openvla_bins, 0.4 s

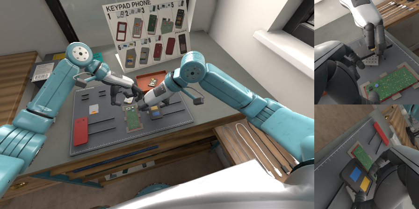R -10 15 516, -6 41 91, -96 23 -17, 26, tips 17 19 108, 16 76 108, 6 45 63. L -110 -3 512, 10 81 58, -96 24 -17, 34, tips 15 -13 110, 16 -80 111, 6 -44 74. Base. Camera 479, 0 -58 -81

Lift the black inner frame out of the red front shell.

187 120 144 128 128 128 30 128 128 128 128 128 128 128 128 128 128 128 128 128 128 128 90 128 128 128 128 128 128 128 128 128 128 128 128
